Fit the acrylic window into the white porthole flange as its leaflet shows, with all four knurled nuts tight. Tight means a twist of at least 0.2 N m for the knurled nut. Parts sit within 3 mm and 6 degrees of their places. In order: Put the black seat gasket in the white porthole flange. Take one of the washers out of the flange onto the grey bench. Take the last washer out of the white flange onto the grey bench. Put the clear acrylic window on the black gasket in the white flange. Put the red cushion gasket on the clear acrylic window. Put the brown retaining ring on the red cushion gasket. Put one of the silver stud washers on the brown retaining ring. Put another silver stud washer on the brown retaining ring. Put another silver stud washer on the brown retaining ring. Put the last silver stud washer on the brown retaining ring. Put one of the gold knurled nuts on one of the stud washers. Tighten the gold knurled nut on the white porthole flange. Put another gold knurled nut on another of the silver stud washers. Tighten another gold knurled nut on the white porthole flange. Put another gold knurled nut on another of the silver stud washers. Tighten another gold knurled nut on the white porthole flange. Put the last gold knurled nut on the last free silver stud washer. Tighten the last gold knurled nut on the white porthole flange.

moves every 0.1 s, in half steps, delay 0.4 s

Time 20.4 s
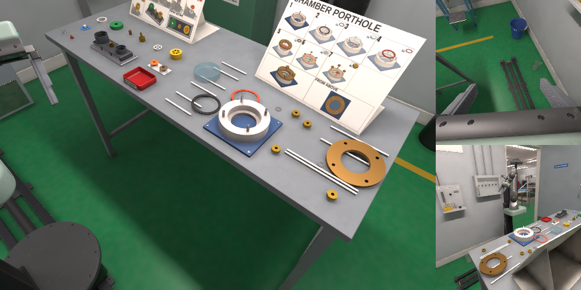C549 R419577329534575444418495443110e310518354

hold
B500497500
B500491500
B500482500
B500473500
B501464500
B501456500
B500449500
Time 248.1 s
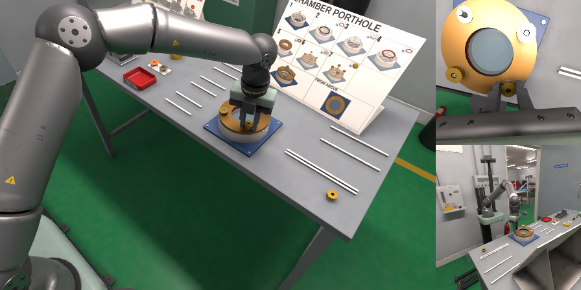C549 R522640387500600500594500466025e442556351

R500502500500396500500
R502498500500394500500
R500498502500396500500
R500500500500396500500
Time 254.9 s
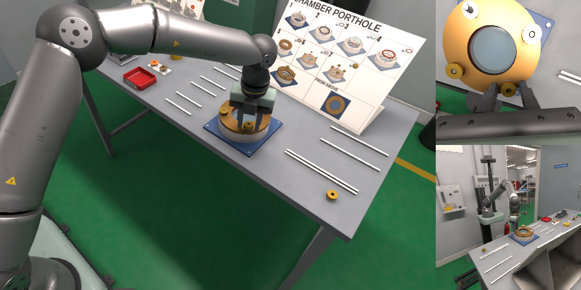C549 R522640387500600500599500484034e443555350

R500500500500394500500
R500500500500394500500
R500500500498394500500
R500498500500394500500
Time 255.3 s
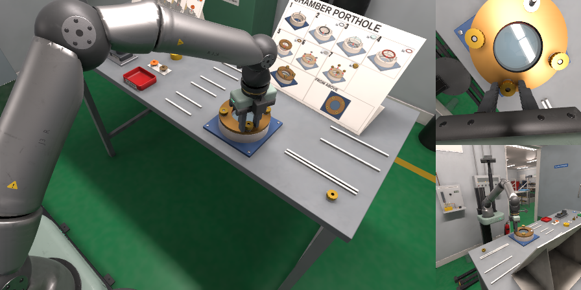C549 R522640387500600500581500558034e447552345

R500498500500396500500
R500500500500396500500
R500500500500394500500
R500500498500394500500
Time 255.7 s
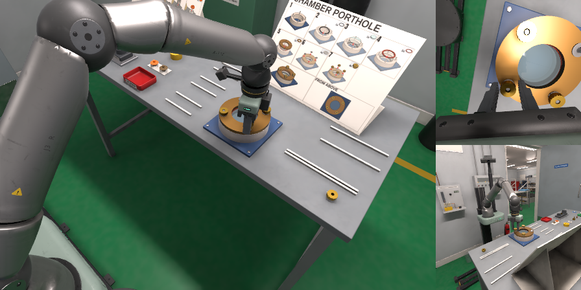C549 R522640387500600500514500599034e451549340

R500500500500396500500
R500500502500396500500e514498486
R500500500500394500500
R500500500500394500500
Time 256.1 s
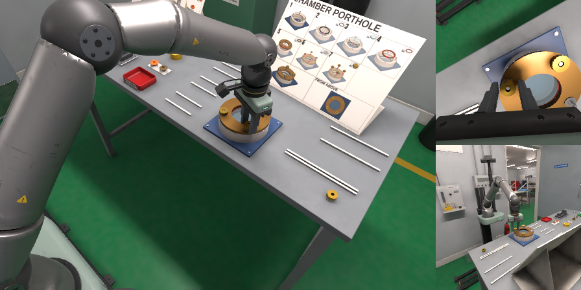C549 R521640387500600500438500578034e455547335

R502500500500394500500
R500500500500394498500
R500500500500396498500
R500500500498396500500
